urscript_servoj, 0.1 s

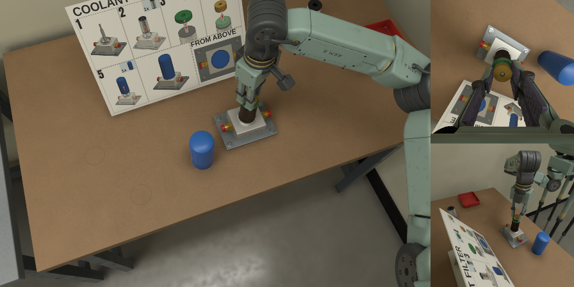R joints 14 108 -72 86 -73 108 -142, 670 272 163, 0 0 -100, -63 77 0, 30. Torso joints 604. Base. Camera 260 433 883, 38 -7 -92, -16 -99 1
servoj([0.2485, 1.8844, -1.2538, 1.4983, -1.2669, 1.8933, -2.4769])
rq_move(191)
set_torso([0.604])
set_base([0.000, 0.000, 0.0000])

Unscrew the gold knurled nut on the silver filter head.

servoj([0.2450, 1.8731, -1.2421, 1.4996, -1.2787, 1.9043, -2.6102])
rq_move(166)
set_base([0.000, 0.000, -0.0002])
